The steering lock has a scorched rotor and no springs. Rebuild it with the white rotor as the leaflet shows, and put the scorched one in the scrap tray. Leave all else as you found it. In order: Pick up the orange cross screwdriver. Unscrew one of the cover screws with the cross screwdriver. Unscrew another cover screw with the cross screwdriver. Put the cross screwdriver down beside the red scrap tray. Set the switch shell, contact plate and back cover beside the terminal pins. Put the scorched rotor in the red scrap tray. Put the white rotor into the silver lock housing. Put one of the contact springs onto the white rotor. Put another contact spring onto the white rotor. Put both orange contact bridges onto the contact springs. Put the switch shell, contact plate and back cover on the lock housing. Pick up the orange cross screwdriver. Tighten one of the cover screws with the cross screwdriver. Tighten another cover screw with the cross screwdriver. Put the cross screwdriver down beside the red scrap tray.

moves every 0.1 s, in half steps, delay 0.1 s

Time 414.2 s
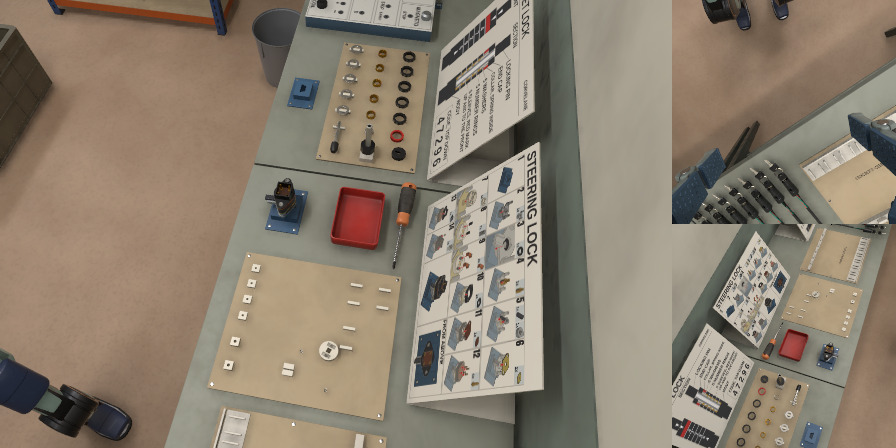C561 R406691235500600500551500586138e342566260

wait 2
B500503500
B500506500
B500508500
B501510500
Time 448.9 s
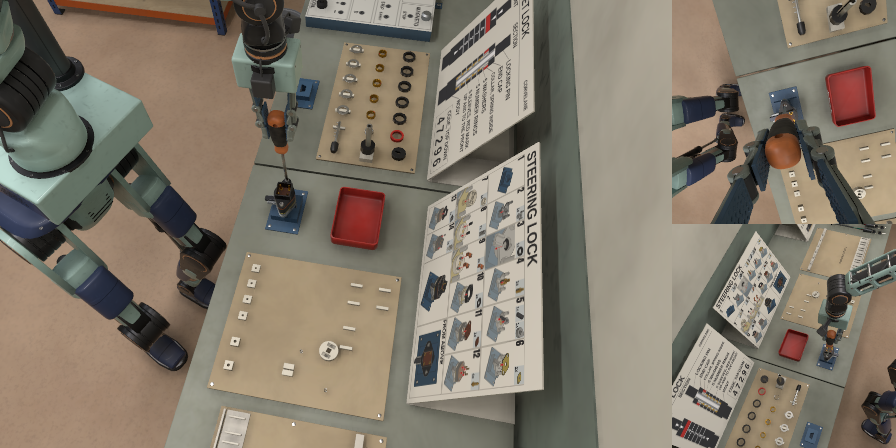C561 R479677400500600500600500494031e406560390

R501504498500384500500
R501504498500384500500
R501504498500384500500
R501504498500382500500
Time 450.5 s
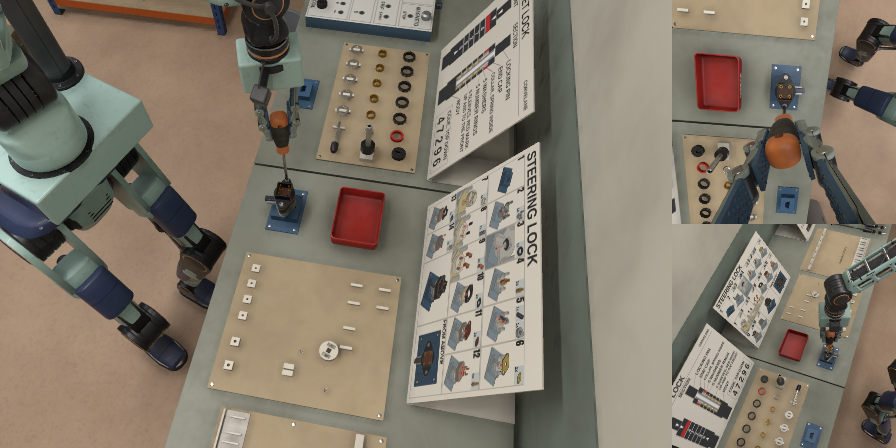C561 R480677400500600500404500473031e408564374

R498504499500384500500
R498504499500382500500
R498502499500390500500
R498496499500432500500
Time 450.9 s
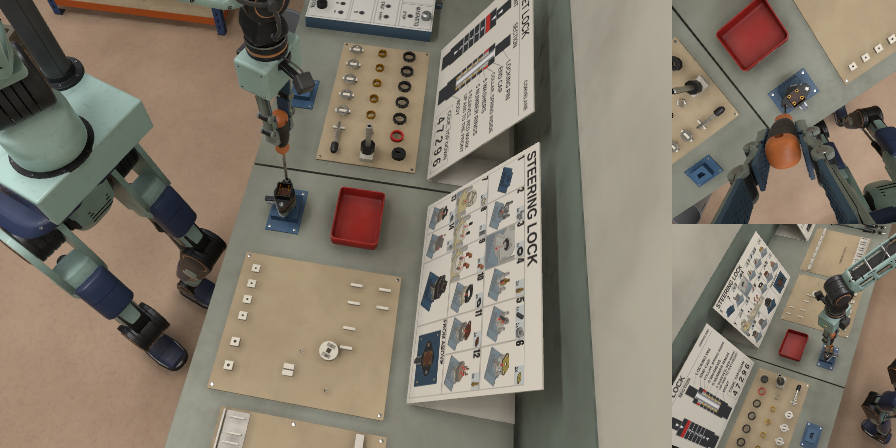C561 R479677400500600500458500409031e410568364

R500490500500476500500
R500490500
R500494500500506500500
R501498498500548500500
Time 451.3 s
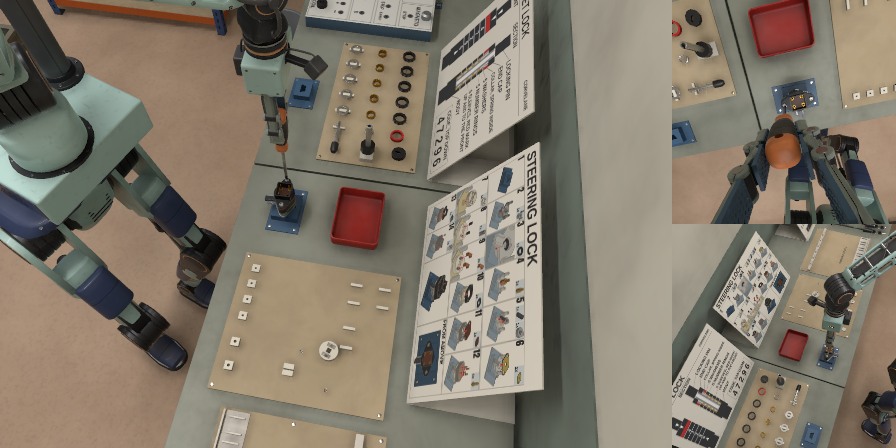C561 R479676400500600500487500401031e410569361

R503500500500592500500
R502500501500610500500
R502500501500612500500
R501498498500614500500
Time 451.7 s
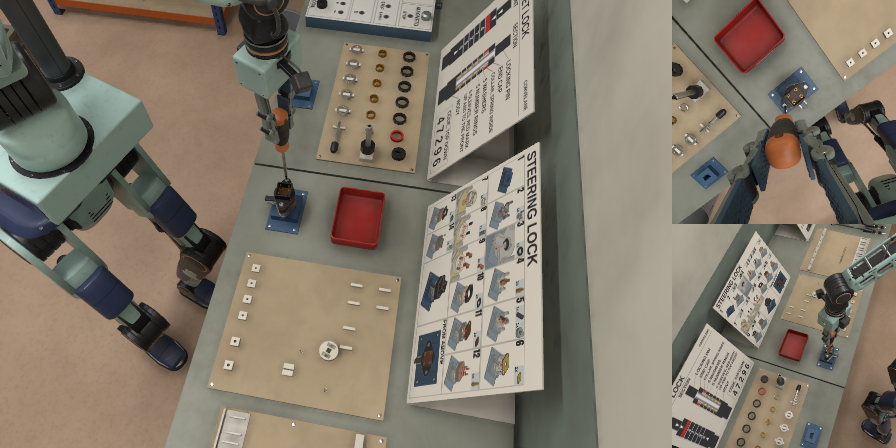C561 R479676400500600500435500424031e409566368

R501498498500614500500
R501500498500614500500
R500500497499612502500
R500500497499614502500
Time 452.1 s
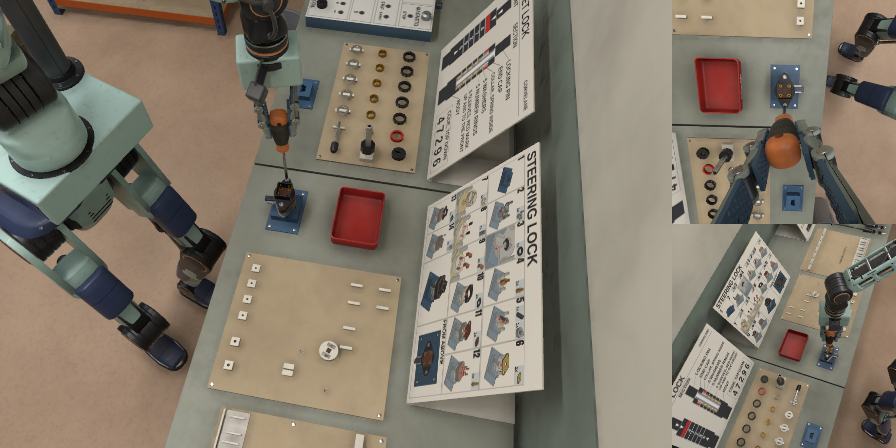C561 R480676400500600500400500500031e407563376

R500500500500616500500
R500500500500614500500
R498498499500614500500
R500500497500616500500
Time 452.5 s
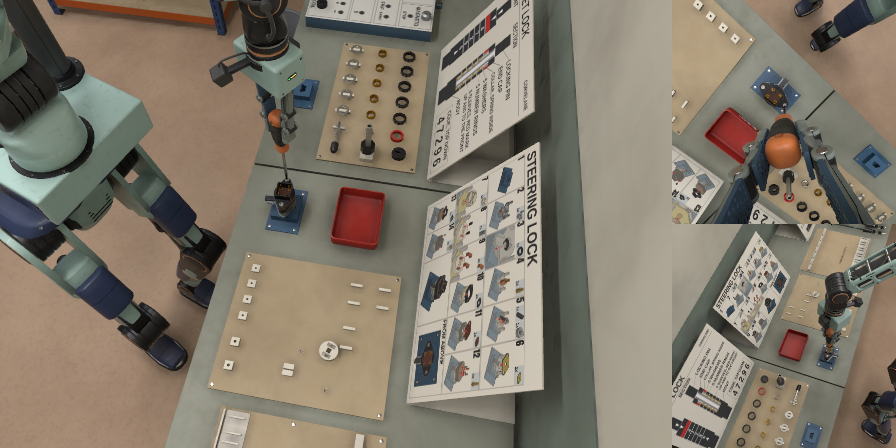C561 R480676400500600500435500576031e406561382

R498500499500614500500e499498510
R498500499499614502500
R498500499500616500500
R499500502500616500500
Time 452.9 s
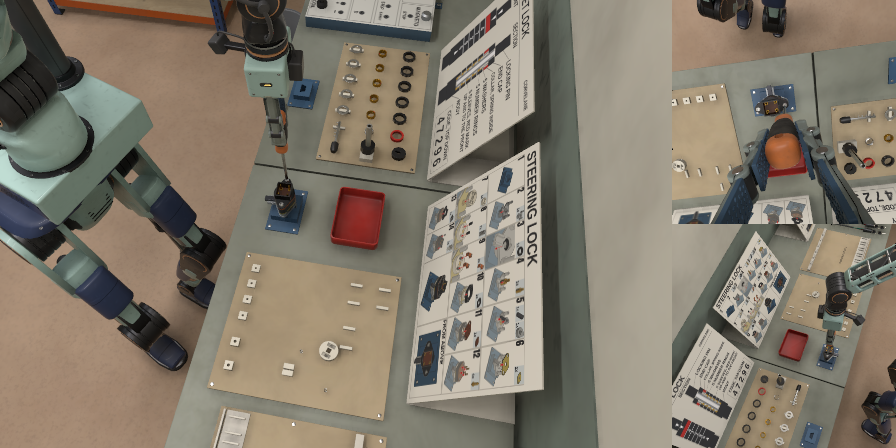C561 R479676399500600500516500599031e406561385

R497498500500614500500
R499498502500614500500
R497500500500614500500
R499500502500614500500
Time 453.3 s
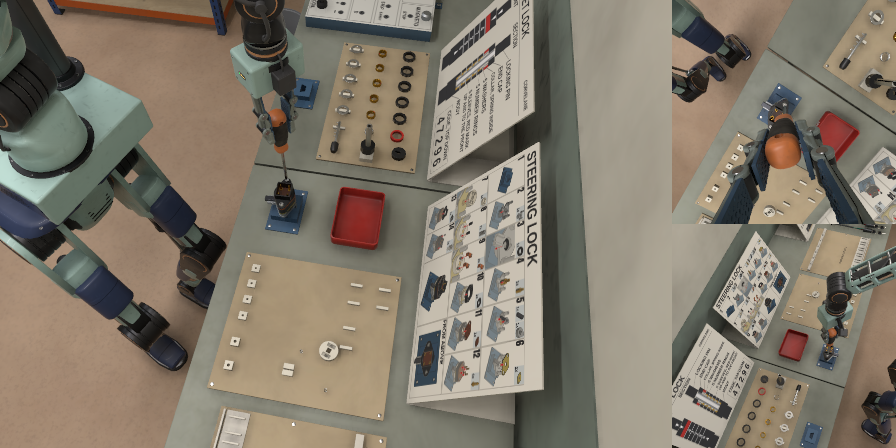C561 R479676400500600500586500551031e405560388

R500500500500608500500
R500506500500568500500
R500512500500524500500
R500510500
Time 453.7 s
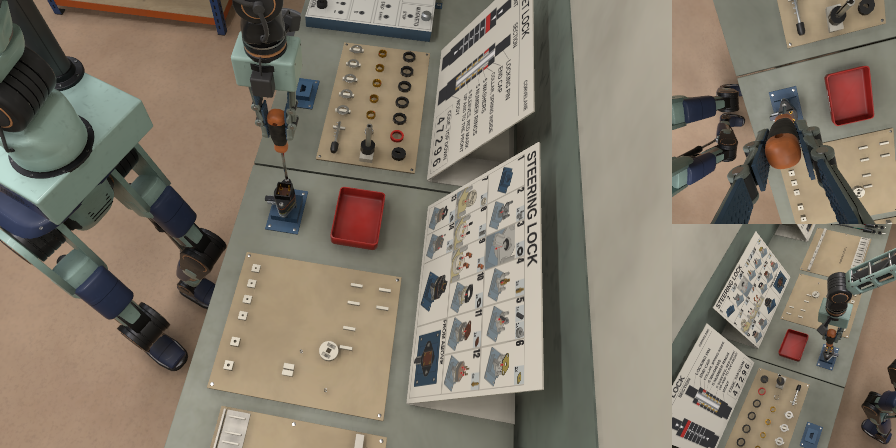C561 R479676400500600500598500482031e405560390

hold
hold
R500504500498452499500
R501504498498402499500
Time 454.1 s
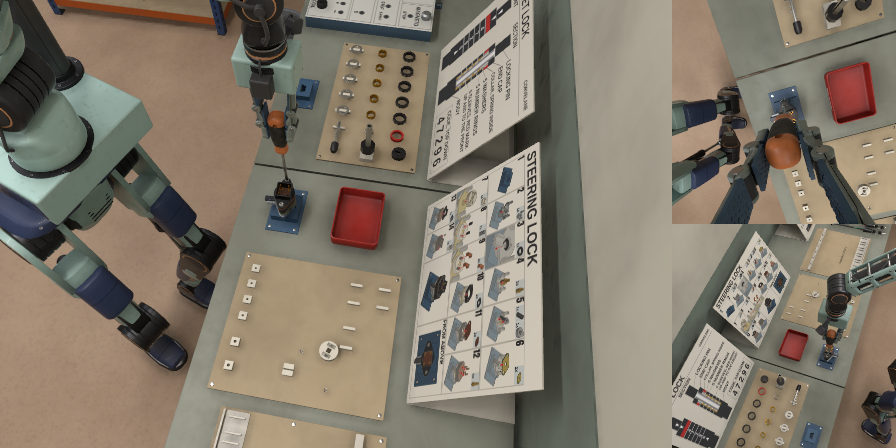C561 R479677400500600500598500480031e406560390

R501504498500384500500
R503504497500384500500
R501504498500384500500e504504480
R502504501500382500500
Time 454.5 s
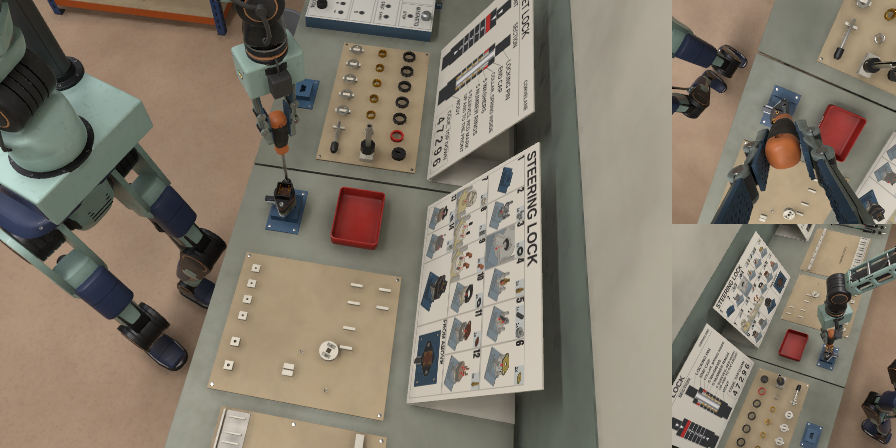C561 R479677400500600500584500555031e406560388

R503504500500382500500
R502504501500384500500
R500504500500382500500
R500504500500382500500
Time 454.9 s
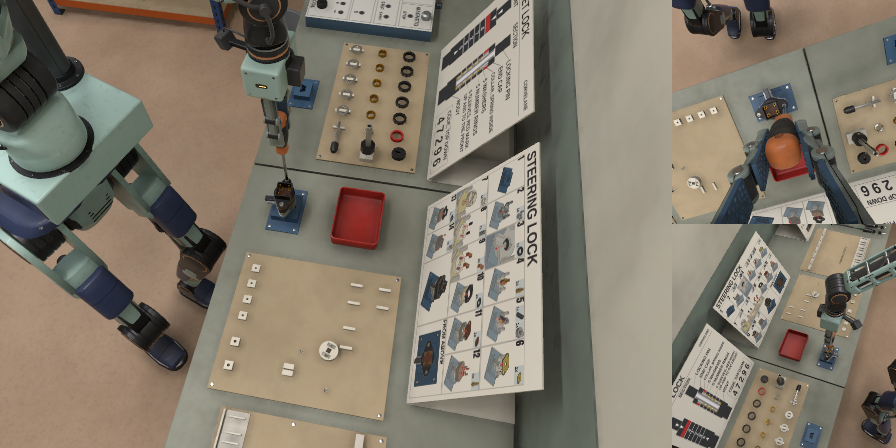C561 R480677400500600500513500599031e407561384

R500504500500382500500
R499504502500384500500e505506473
R499504502500384500500
R500504500500382500500
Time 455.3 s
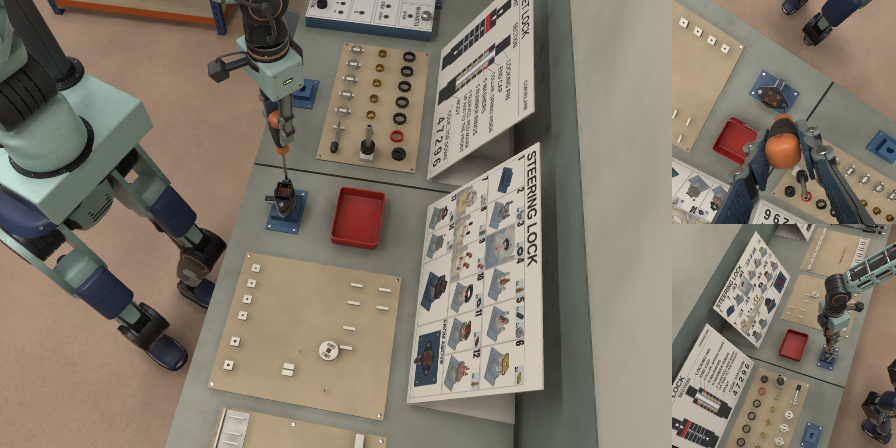C561 R480677400500600500432500574031e407562380

R500504500500382500500
R499504502500384500500
R497504500500382500500
R498504499500384500500
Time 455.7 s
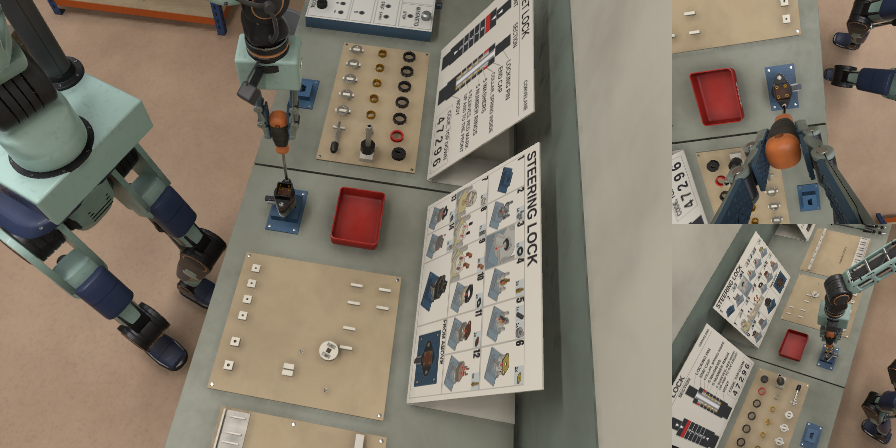C561 R480677400500600500400500495031e408564374

R498504499500384500500e509520450
R498504499500382500500
R498504499500382500500
R498502499500392500500
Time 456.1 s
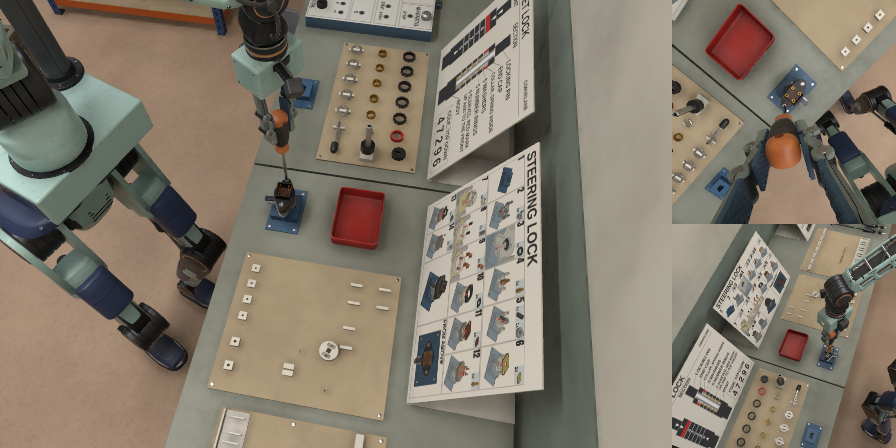C561 R479677400500600500440500420031e410567365

R500496497500432500500
R500490497
R500490500500494500500
R500496500500506500500
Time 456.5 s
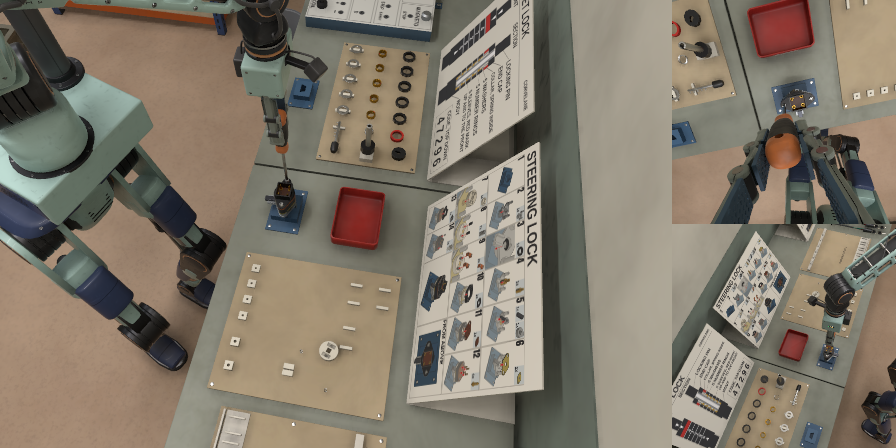C561 R479676400500600500486500401031e411570358

R502500501500548500500
R502500501500592500500
R500498503500610500500
R500498500500612500500
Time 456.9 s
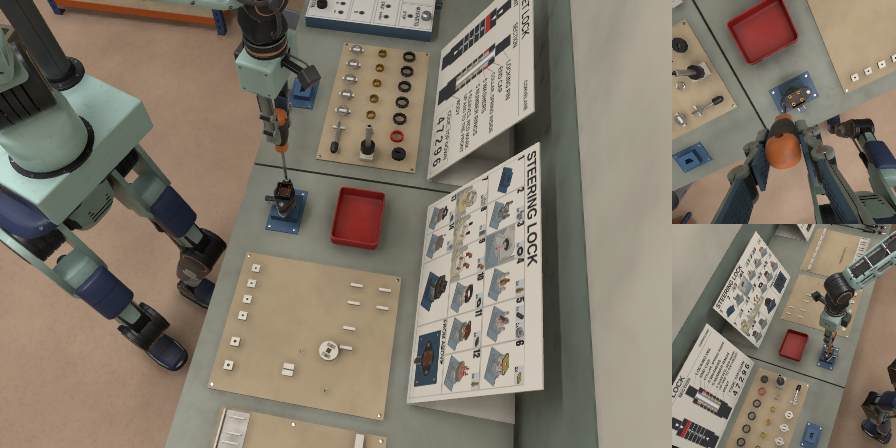C561 R479676400500600500452500412031e410568363

R501498498500614500500
R503498500500614500500
R503500500500616500500
R501500498499616502500
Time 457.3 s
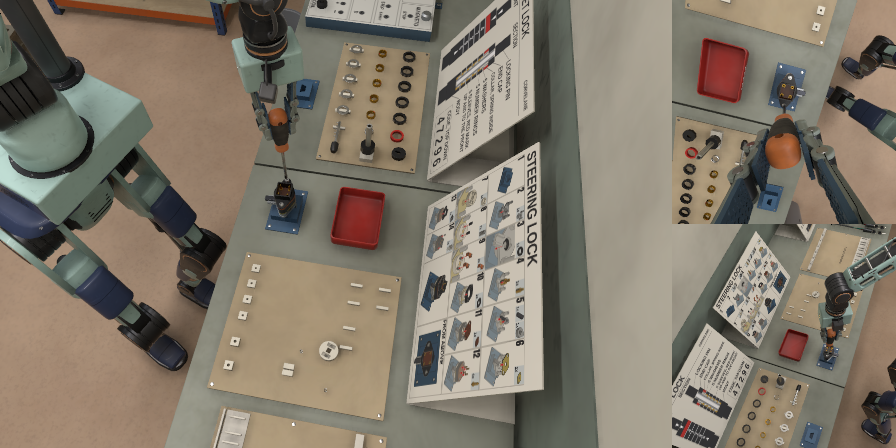C561 R479676400500600500402500478031e407563373

R501500498499614502500
R501498498500614500500
R498500499500612500500
R498500499500612500500
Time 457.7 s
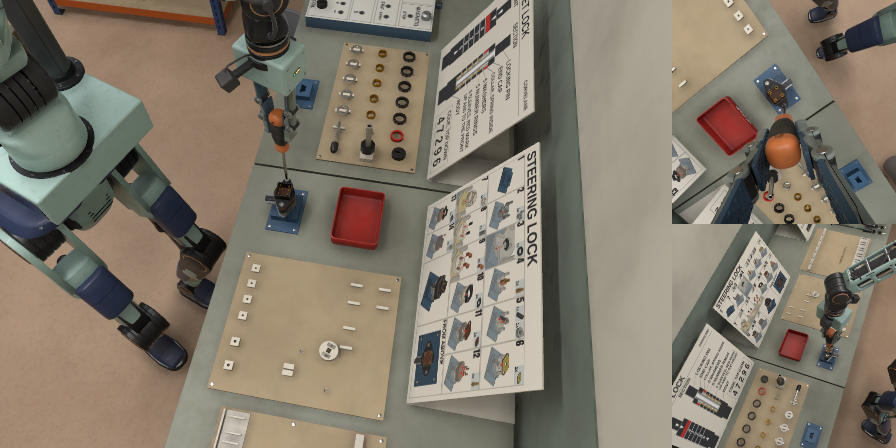C561 R480676400500600500421500561031e407562380

R501500498500614500500
R500500497500616500500
R498500499500616500500
R497500500500616500500e498498509
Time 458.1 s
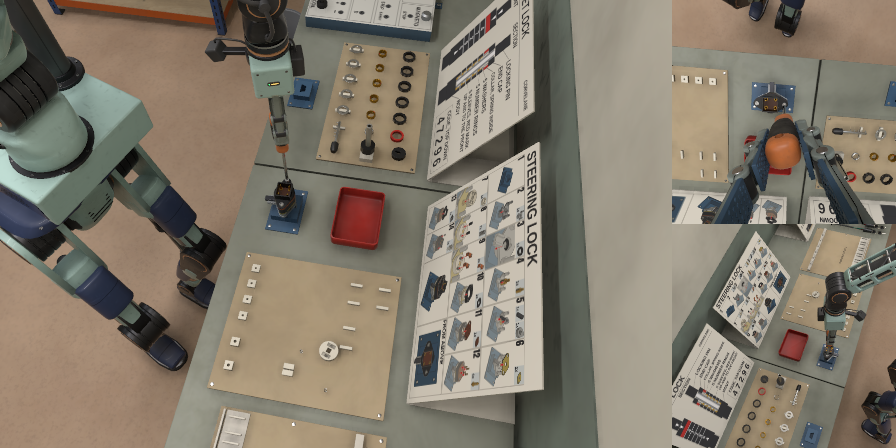C561 R480676400500600500495500600031e406561384

R498498499499614502500
R498498499500614500500
R500500500500614500500
R499500502500614500500
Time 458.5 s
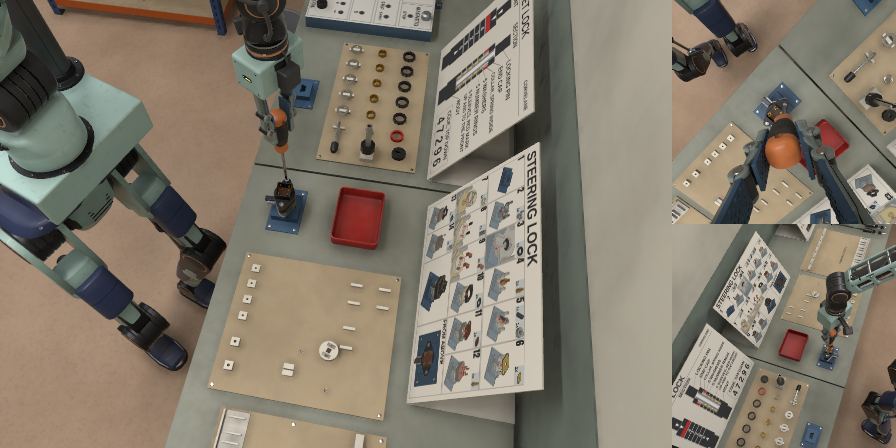C561 R479676399500600500573500568031e405560387

R500500500500614500500
R497500500500608500500
R497506500500566500500
R500512500500522500500
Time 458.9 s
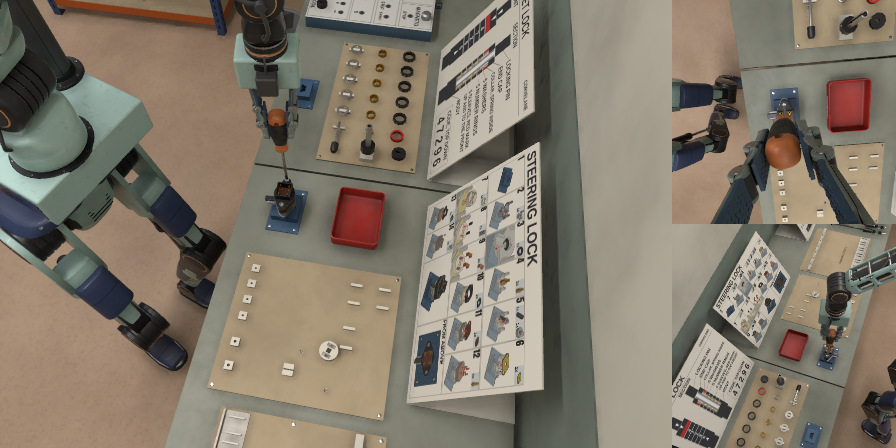C561 R479676400500600500600500490031e405560390

R500510500
R500504500
hold
hold
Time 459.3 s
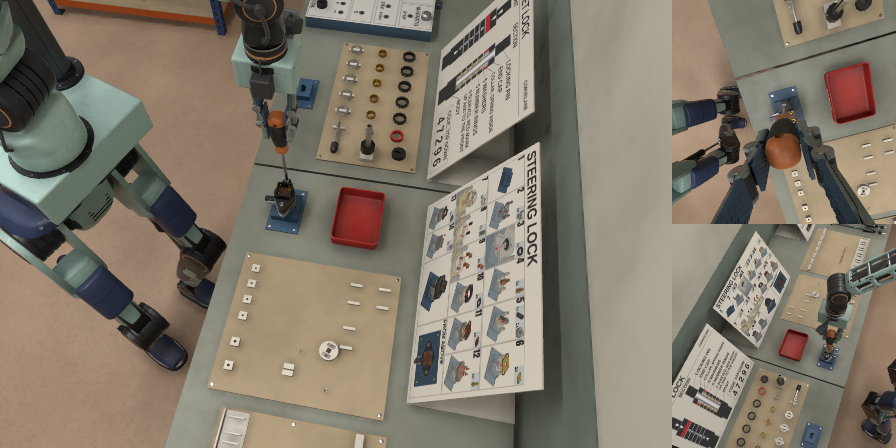C561 R479677400500600500598500480031e406560390

R500504500500452500500
R501504498498404499500
R500504497500386500500
R501504498500384500500
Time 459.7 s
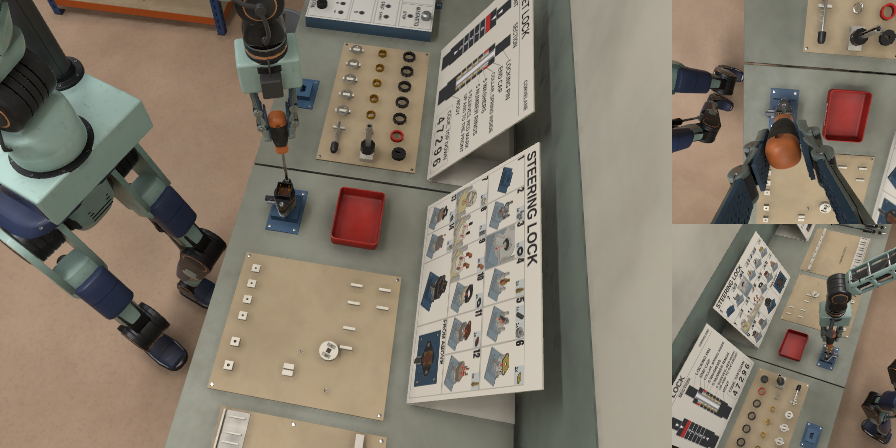C561 R479677400500600500597500525031e406560389

R501504498500382500500
R501504498500384500500e506504478
R502504501500384500500
R502504501500384500500
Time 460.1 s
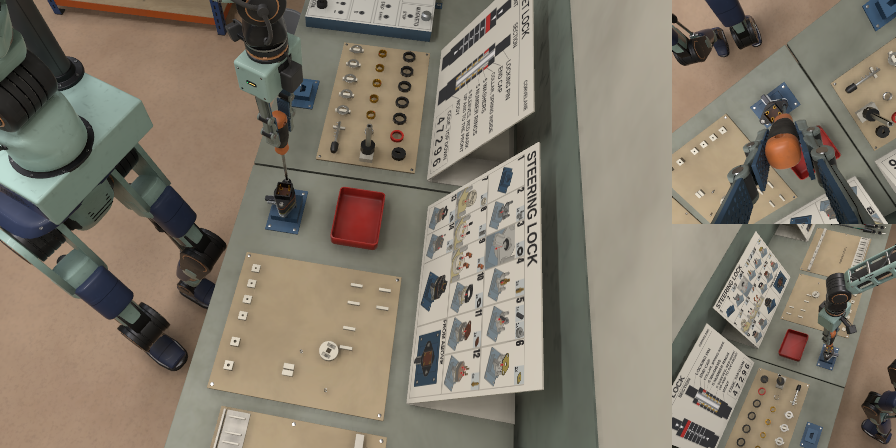C561 R480677399500600500543500590031e406561386

R502504501500382500500
R500504500500384500500
R500504500500382500500
R500504503498384499500
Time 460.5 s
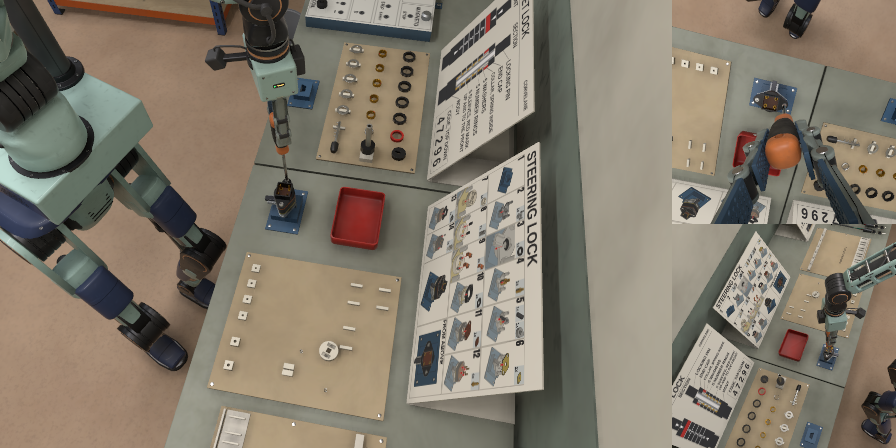C561 R480677400500600500459500591031e407562382

R499504502500384500500e505508470
R499504502500382500500
R500504500500384500500
R499504502500384500500
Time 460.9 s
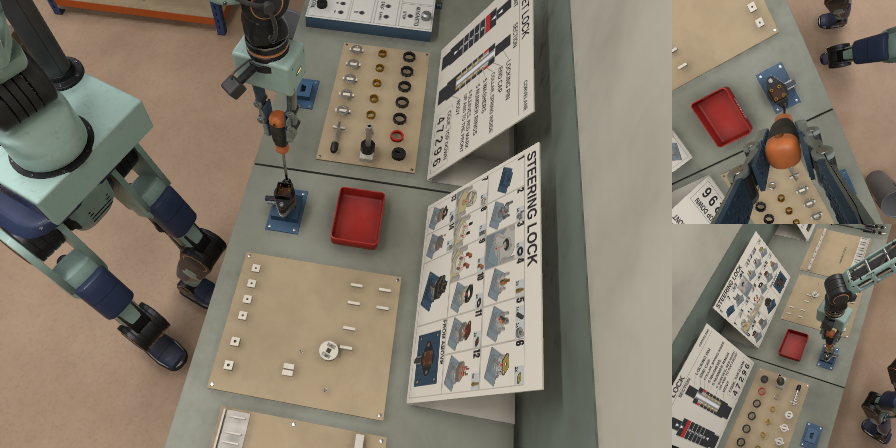C561 R480677400500600500404500528031e408563376

R499504502500382500500
R498504499500384500500e508516454
R498504499500382500500
R498504499500384500500
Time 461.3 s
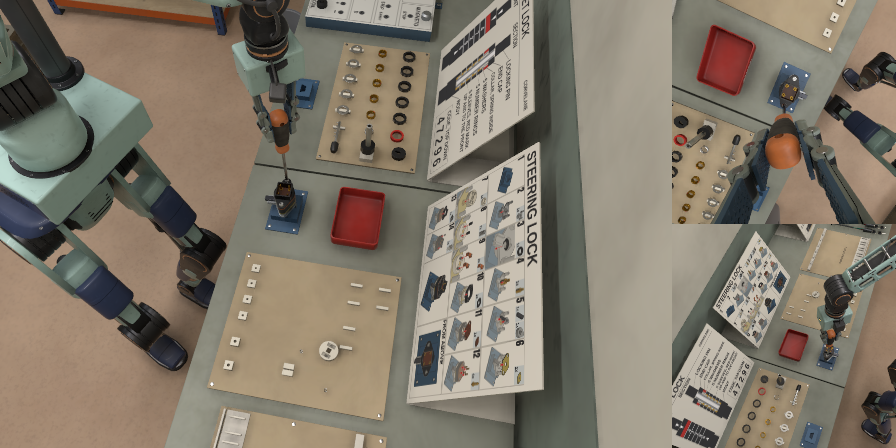C561 R479677401500600500417500445031e409565369

R498504499500382500500
R498502499500390500500
R498496499500430500500
R498490499500474500500
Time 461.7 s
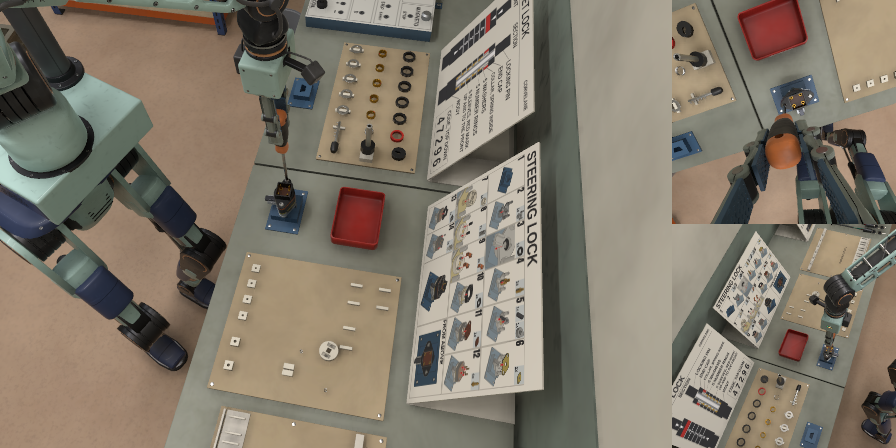C561 R479677400500600499482499402031e411570358

R500490500
R500494500500506500500
R503500500502548501500
R502500501500592500500
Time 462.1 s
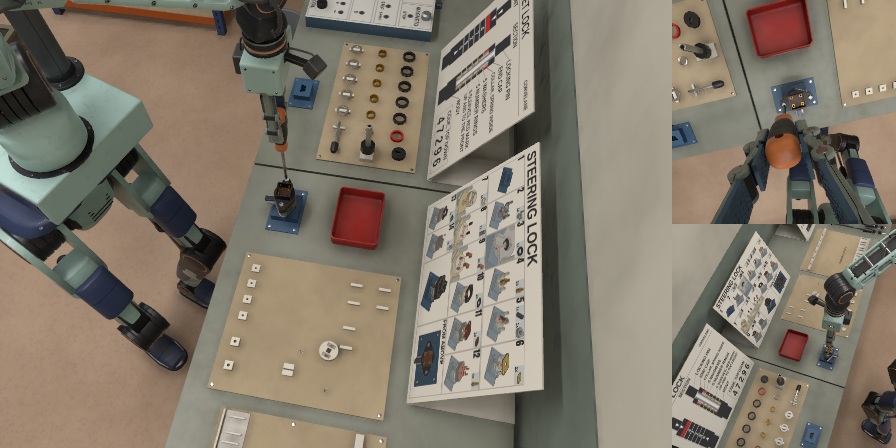C561 R479676400500600500480500402031e411571357

R502498501500610500500
R502498501500614500500
R501500498500614500500
R503500500498612499500
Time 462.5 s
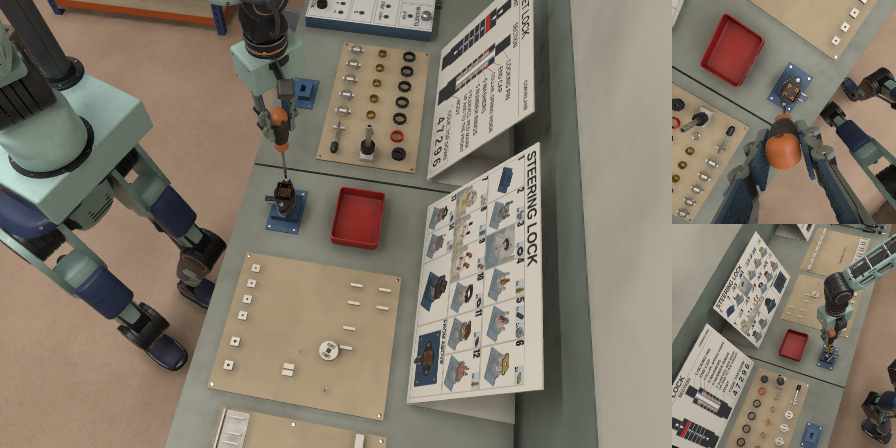C561 R479676400500600500414500449031e409566367

R501500498499614502500
R501498498500614500500e496492526
R501500498500614500500
R498500499500614500500
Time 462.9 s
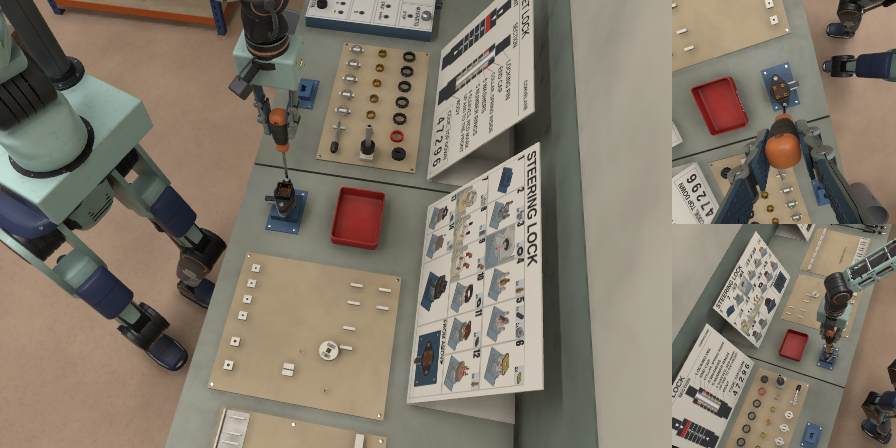C561 R480676400500600500405500532031e407563375

R501500498500616500500
R500500497500616500500
R500498497500616500500
R498498499499614502500
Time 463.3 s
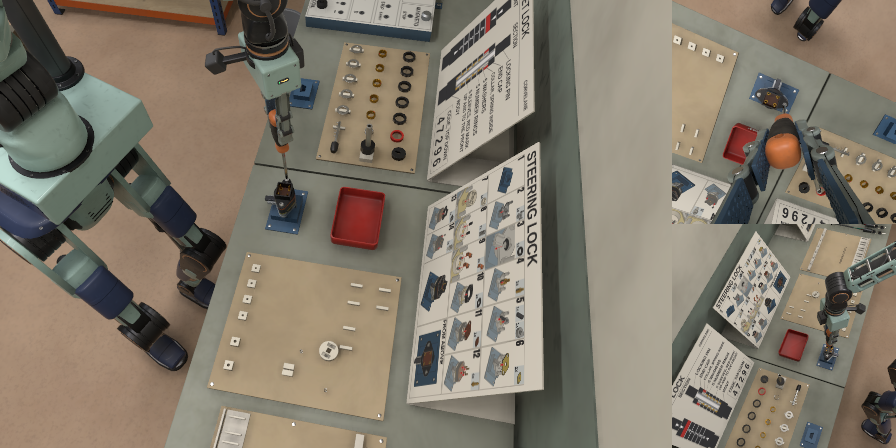C561 R480676400500600500464500593031e406561381

R498500499499614502500
R498500499500614500500
R498500499500612500500
R497500500500614500500
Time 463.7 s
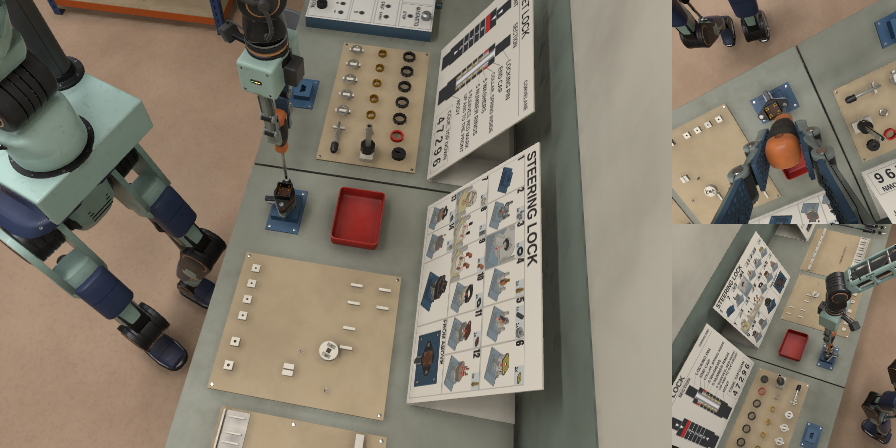C561 R479675399500600500547500588031e406561385

R500500500500616500500
R497500500500614500500
R497498500500614500500
R499500502498606499500
